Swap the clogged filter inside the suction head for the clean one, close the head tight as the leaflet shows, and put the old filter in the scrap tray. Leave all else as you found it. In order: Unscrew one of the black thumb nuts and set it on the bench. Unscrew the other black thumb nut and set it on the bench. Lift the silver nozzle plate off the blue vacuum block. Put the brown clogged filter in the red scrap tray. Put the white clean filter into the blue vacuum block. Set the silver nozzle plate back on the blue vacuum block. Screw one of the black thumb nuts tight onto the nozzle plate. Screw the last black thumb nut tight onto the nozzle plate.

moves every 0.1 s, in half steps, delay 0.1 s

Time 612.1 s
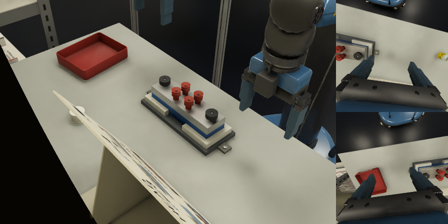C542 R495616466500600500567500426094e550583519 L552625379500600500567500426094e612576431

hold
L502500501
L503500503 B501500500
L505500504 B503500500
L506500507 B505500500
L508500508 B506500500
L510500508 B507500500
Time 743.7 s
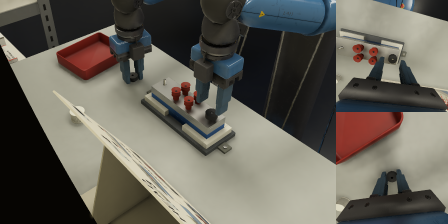C542 R481654449500600500587500550027e537590507 L528632397501600500567499426043e600588428

hold
R501500498
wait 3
R500500500498500499516
hold
hold
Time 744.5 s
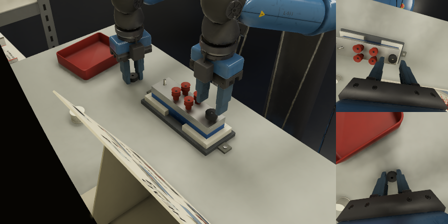C542 R482654449500600500587500550027e537590507 L528632397501600500567499426043e600588428

hold
hold
hold
hold
hold
R502488501
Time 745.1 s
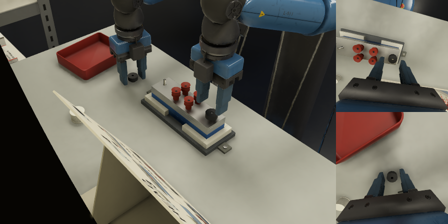C542 R482654449500600500587500550043e537590507 L528632397501600500567499426043e600588428

R502478501
R500472500
R500466500500500500505
R500460500
R500456500
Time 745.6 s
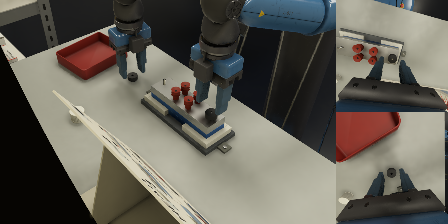C542 R482648449500600499587500550043e537590507 L528632397501600500567499426043e600588428

R502454501
R502456501502500501503
R502460501
R500464500500500500500
R500470500
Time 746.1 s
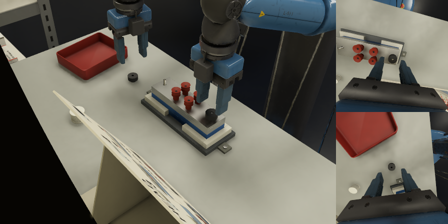C542 R482636449500600500587500550051e537590506 L528632397501600500567499426043e600588428

R500478500
R500488500
R500496500500500500505
hold
hold
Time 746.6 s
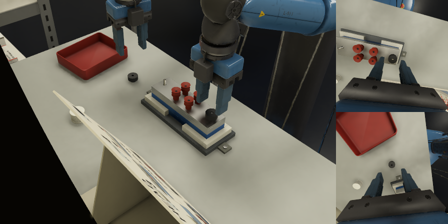C542 R482631449500600500587501550051e536590506 L528632397501600500567499426043e600588428

hold
R500500500500500500497
hold
hold
L502504501
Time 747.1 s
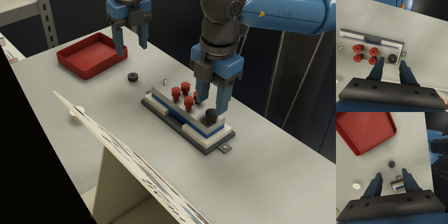C542 R482631449500600500587501550053e536590506 L528632397501600500567499426043e600588428

L503508499
L503512499
L503514499
L502516501
L502518501
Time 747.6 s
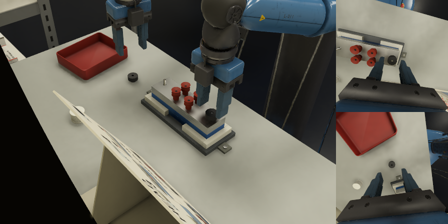C542 R482631449500600500587501550053e536590506 L528634396501600500567499426043e600588428

L501518503
L499516502
L499514502
L502510501502502501500
hold
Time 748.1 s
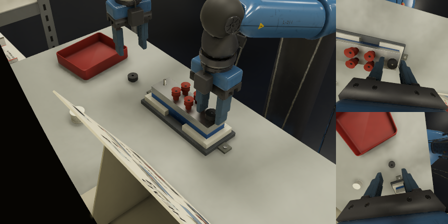C542 R482631449500600500587501550053e536590506 L528639397501600500567499426043e601589428

L500500500
hold
hold
L498502499499500502493
L499502497499500502460
L501500498500500500460
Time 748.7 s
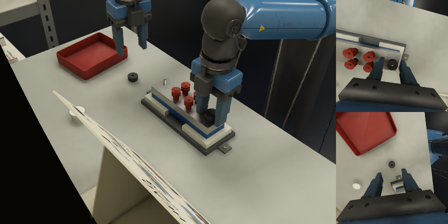C542 R482631449500600500587501550053e536590506 L528640397500600500566500425043e601589428

L500500500500500500464
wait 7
L500500500500500500505
hold
hold
hold
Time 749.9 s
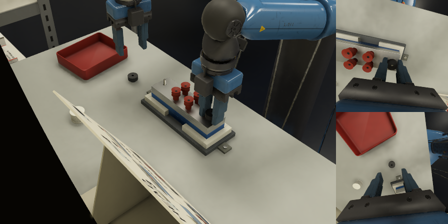C542 R482631449500600500587501550053e536590506 L528640396500600500566500425027e601589428

hold
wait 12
L500500500500492500500
L500500500500480500500
L500500500500472500500
L500500500500470500500
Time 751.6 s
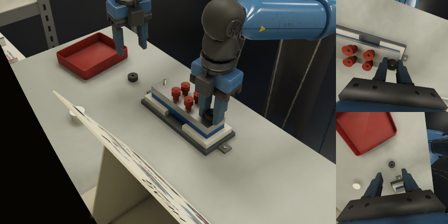C542 R482631449500600500587501550053e536590506 L528640396500600500573500432027e601589428

L500500500500468500500
L500500500500468500500
L500500500500470500500
L500500500500470500500
L500500500500470500500
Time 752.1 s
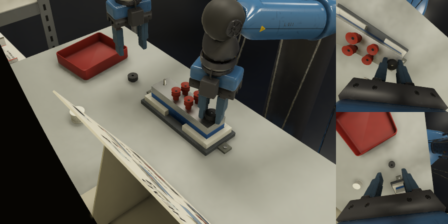C542 R482631449500600500587501550053e536590506 L528640396500600500590500456027e601589428

L500500500500470500500
L500500500500470500500
L500500500500470500500
L499500502500470500500
L499500502500470500500
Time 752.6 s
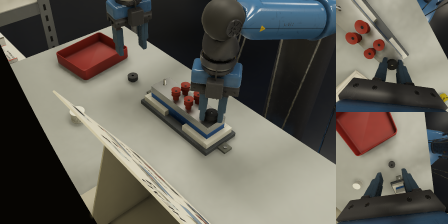C542 R482631449500600500587501550053e536590506 L528640396500600500599500484027e601589428

L500500500500470500500
L500500500500470500500
R499500502 L500500500500470500500
L500500500500470500500
L500500500500476500500
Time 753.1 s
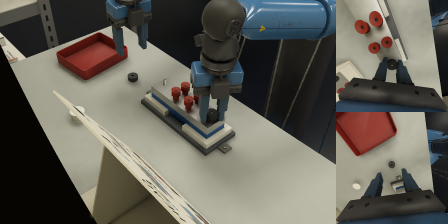C542 R482631449500600500587501550053e536590506 L528640396500600500599500513027e601589428

hold
hold
L500500500500496500500
L500500500500470500500
L500500500500442500500
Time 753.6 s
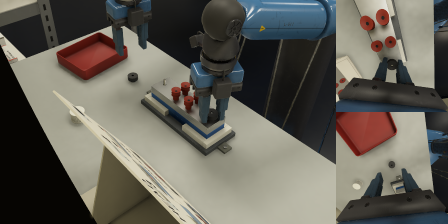C542 R482631449500600500587501550053e536590506 L528640396500600500598500522027e601589428

L500500500500432500500
L500500500500430500500
L500500500502430501500
L500500500502430501500
L500500500500430500500
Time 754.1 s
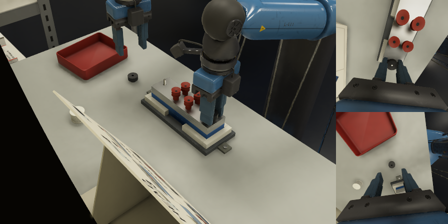C542 R482631449500600500587501550053e536590506 L528640397500600500561500579027e601589428

L500500500500430500500
L500500500500436500500
L500500500500460500500
hold
hold
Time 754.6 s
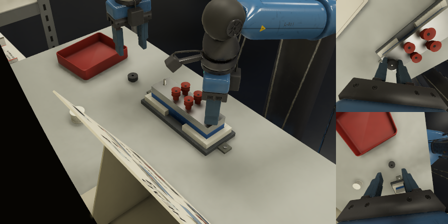C542 R482631449500600500587501550053e536590506 L528640397500600500515500599027e602589428

hold
hold
L500498500
hold
L500500500
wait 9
L501500498
hold
hold
hold
hold
L500500500
hold
hold
L500500500500500500515
hold
hold
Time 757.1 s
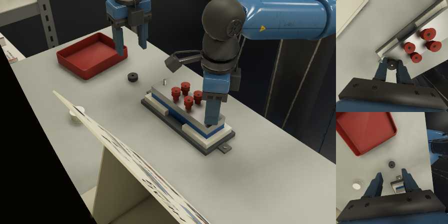C542 R482631449500600500587501550053e536590506 L528640397500600500515500599027e602589428

hold
hold
hold
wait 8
L500500500500506500500
L500500500500528500500
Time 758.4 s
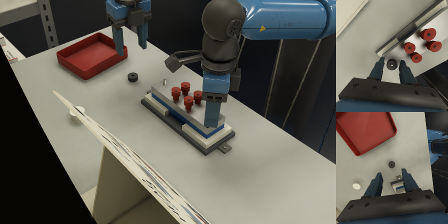C542 R482631449500600500587501550053e536590506 L528640397500600500515500599042e602589428

L500498500500550500500
L500498500500558500500
L500500500500560500500
L500500500500560500500
L500500500500560500500
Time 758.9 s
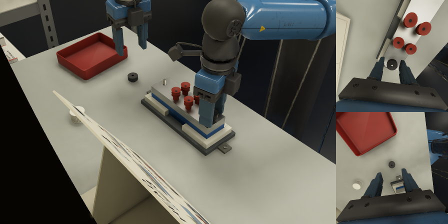C542 R482631449500600500587501550053e536590506 L528640396500600500560500580042e601589428

L502500501500560500500
L502500501500560500500
L499498502500560500500
L499498502500560500500
L500500500500560500500
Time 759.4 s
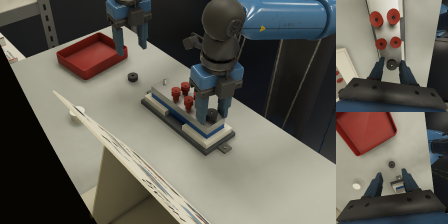C542 R482631449500600500587501550053e536590506 L528640397500600500594500534042e602589428

L500500500500560500500
L500500500500560500500
L500500500500560500500
L500500500500558500500
L500498500500558500500
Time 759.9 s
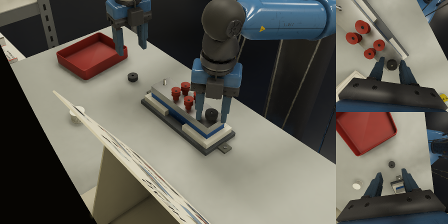C542 R482631449500600500587501550053e536590506 L528640397500600500597500476042e601589428

L500498500500560500500
L500500500500560500500
L502500501500560500500
L502500501500560500500
L500500500500560500500
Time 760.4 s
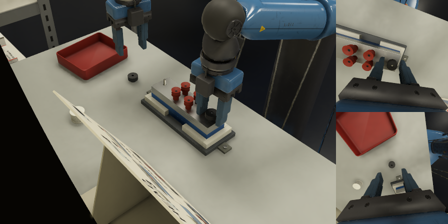C542 R482631449500600500587501550053e536590506 L528640397500600501568501427042e601589428

L500500500500560500500
L500498500500560500500
L500500500500560500500
L500500500498558499500
L500500500498558499500
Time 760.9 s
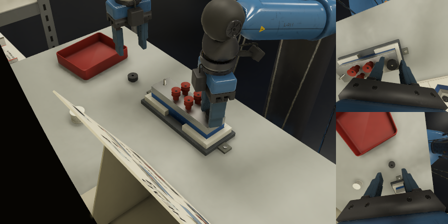C542 R482631449500600500587501550053e536590506 L528640396500600501517501401042e601589428

L500498500500554500500
L502498501500532500500
L502500501500510500500
hold
hold
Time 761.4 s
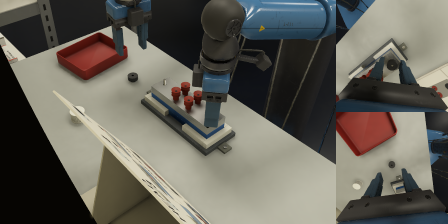C542 R482631449500600500587501550053e536590506 L528640397500600500485500401042e601589428

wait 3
L500498500500500500495
hold
hold
L500500500
hold
L500500500500500500495
L500500500500500500495
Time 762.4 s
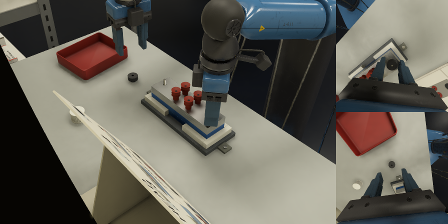C542 R482631449500600500587501550053e536590506 L528640396500600500485500401037e601589428

L500500500500500500495
L500500500500500500495
L500500500500500500495
hold
L500500500500500500495
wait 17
L500500500500492500500
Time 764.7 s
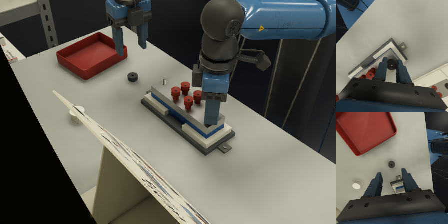C542 R482631449500600500587501550053e536590506 L528640396500600500485500401027e601589428

L500500500500464500500
L500500500500436500500
L500500500500424500500
L500500500500422500500
L500500500500422500500
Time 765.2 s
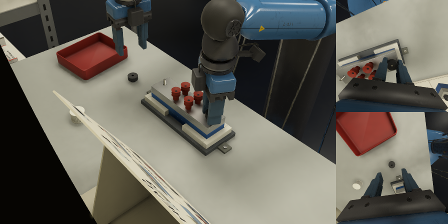C542 R482631449500600500587501550053e536590506 L528640396500600500527500404027e601589428

L500500500500422500500
L500500500500424500500
L500500500500424500500
L500500500500422500500
L500500500500422500500
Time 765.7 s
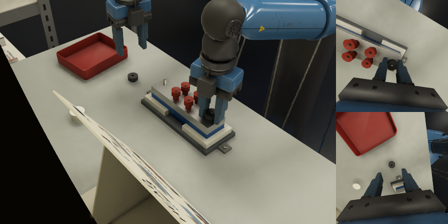C542 R482631449500600500587501550053e536590506 L528640397500600500585500447027e601589428

L500500500500422500500
L500500500500422500500
L500500500500422500500
L500500500500424500500
L500500500500424500500
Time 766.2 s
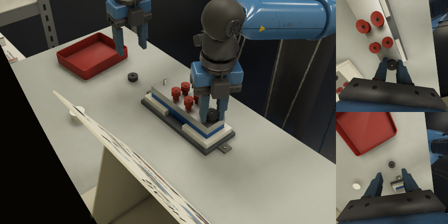C542 R482631449500600500587501550053e536590506 L528640397500600500598500520027e601589428

L500500500500422500500
L500500500500422500500
L500500500500424500500
L500500500500424500500
L500500500500422500500
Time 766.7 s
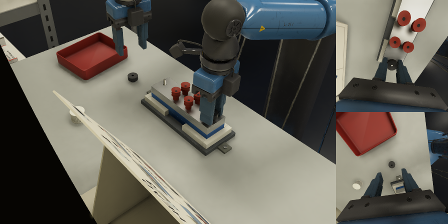C542 R482631449500600500587501550053e536590506 L528640397500600500559500581027e601589428

L500500500500430500500
L500500500500460500500
L500500500500486500500
hold
hold
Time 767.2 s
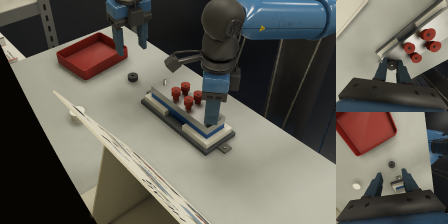C542 R482631449500600500587501550053e536590506 L528640397500600500514500599027e601589428

hold
L500498500
hold
L500496500
hold
L500500500
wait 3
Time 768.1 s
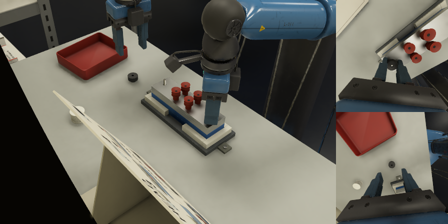C542 R482631449500600500587501550053e536590506 L528640397500600500514500599027e601589428

hold
hold
hold
hold
hold
hold
hold
hold
hold
hold
hold
hold
hold
L500500500500500500515
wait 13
L500498500500510500500
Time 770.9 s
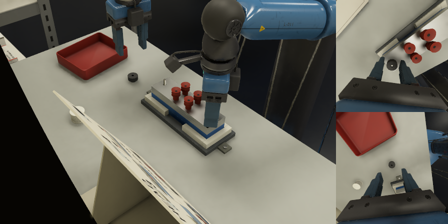C542 R482631449500600500587501550053e536590506 L528640397500600500514500599042e601589428

L500500500500534500500
L500500500500552500500
L502500501500558500500
L502498501500560500500
L500500500500560500500
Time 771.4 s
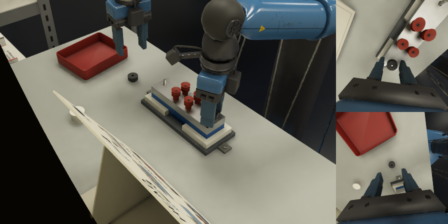C542 R482631449500600500587501550053e536590506 L528640397500600500542500591042e601589428

L500500500500560500500
L500500500500560500500
L500498500500560500500
L500498500500560500500
L500500500500560500500
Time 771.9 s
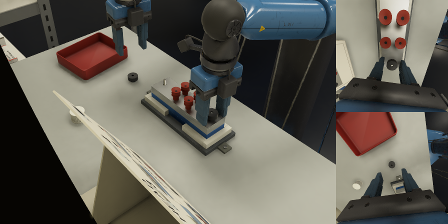C542 R482631449500600500587501550053e536590506 L528640397500600500585500553042e601589428

L502500501500560500500
L502500501500560500500
L500500500500560500500
L500500500500558500500
L500498500500558500500
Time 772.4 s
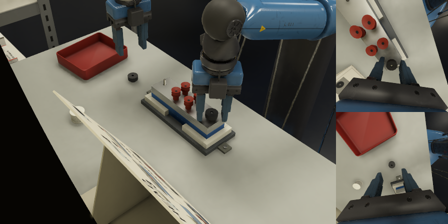C542 R482631449500600500587501550053e536590506 L528640397500600500600500491042e601589428

L499498502500560500500
L497500501500560500500
L500500500500560500500
L500500500500560500500
L502500501500560500500
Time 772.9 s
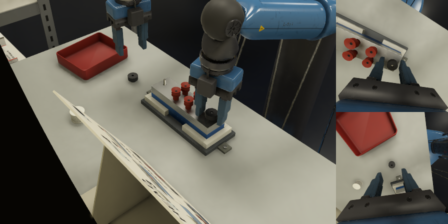C542 R482631449500600500587501550053e536590506 L528640397500600500579500438042e601589428

L500500500500560500500
L501500498500560500500
L501498498500560500500
L500498500500558500500
L500500500500558500500
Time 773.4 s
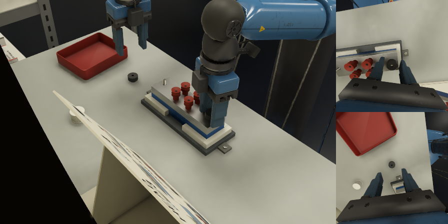C542 R482631449500600500587501550053e536590506 L528640396500600500537500407042e601589428

L500500500500560500500
L502500501500550500500
L501500503500526500500
L499500502500508500500
L500498500
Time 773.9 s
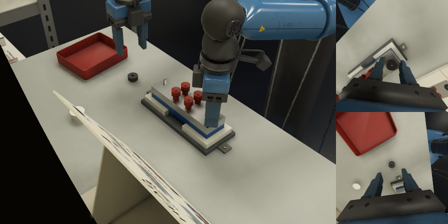C542 R482631449500600500587501550053e536590506 L528640397500600501486501401042e601589428

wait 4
L500500500500500500495
hold
hold
hold
L502500501500500500495
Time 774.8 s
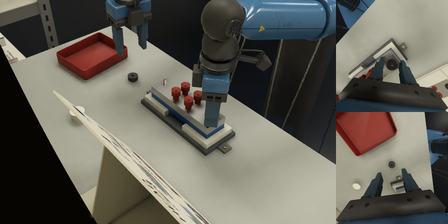C542 R482631449500600500587501550053e536590506 L528640396500600501486501401041e601589428

hold
L500500500500500500495
hold
L500500500499500502495
hold
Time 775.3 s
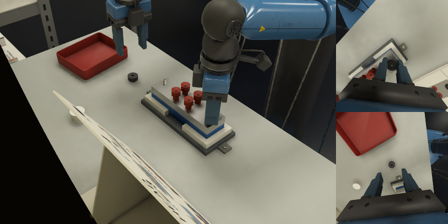C542 R482631449500600500587501550053e536590506 L528640396500600501486501401028e601589428

hold
hold
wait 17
L500500500498488499500
L500498500500456500500
L499498502500432500500
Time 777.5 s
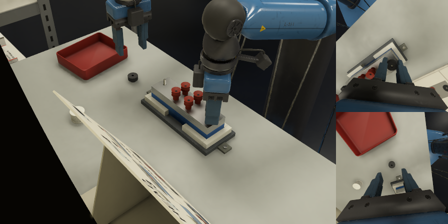C542 R482631449500600500587501550053e536590506 L528640396500600500494500400027e602589428

L499498502500424500500
L499498502500422500500
L500498500500422500500
L500498500500424500500
L500498500500424500500
